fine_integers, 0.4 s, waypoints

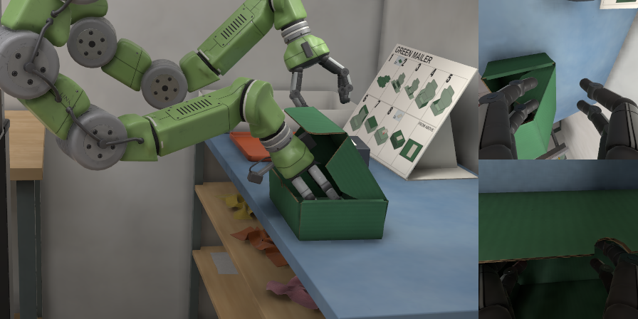R 546 -40 48, 62 10 -78, -8 99 6, 101, tips 18 -59 146, 18 58 147, -18 58 147, -18 -58 147. L 587 131 200, 41 -30 -86, 91 2 42, 60, tips 19 38 147, 18 -38 146, -18 -38 147, -18 38 146. Base. Camera 162 -1470 531, 15 95 -27, 99 -14 5
54596,-4028,4776,-776,24678,1058,10065,1779,-5889,14634,1842,5776,14666,-1842,5764,14697,-1842,-5761,14651,58741,13129,20002,18877,18055,1260,5951,1851,3788,14662,1842,-3764,14624,-1842,-3812,14657,-1842,3759,14635,0,0,0

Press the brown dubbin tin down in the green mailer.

54584,-2393,4517,-744,24701,1225,9960,1969,-5796,14642,1842,5797,14629,-1842,5802,14691,-1842,-5797,14646,58788,13095,19992,18877,18055,1260,6006,1851,3805,14663,1842,-3784,14628,-1842,-3848,14660,-1842,3731,14635,8,2,1
